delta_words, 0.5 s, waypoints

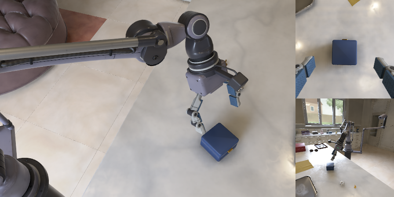R 125 543 323, 27 89 -36, -79 0 -61, 104. Camera 1567, -7 81 58, 100 8 0

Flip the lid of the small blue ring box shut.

R left 12 up 50 away 16 tipaway 0 open 2
